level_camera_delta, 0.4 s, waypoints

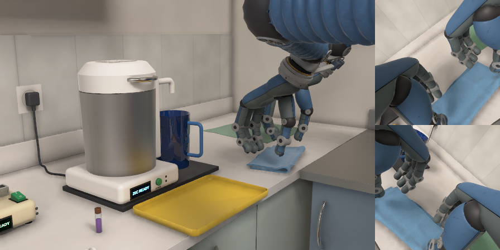R 314 308 1300, 1 100 -1, -96 1 27, 46, tips 27 39 198, 37 111 200, 7 111 200, -22 111 194. L 227 306 1145, 1 100 -1, 72 -1 -69, 46, tips 27 -39 198, 37 -111 200, 7 -111 200, -22 -112 194. Camera 371, 0 21 98, 100 1 0

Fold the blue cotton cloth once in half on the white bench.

R501499500501500501501t500499500i500501500r500500500 L501499499501500501501t500501500r500500500
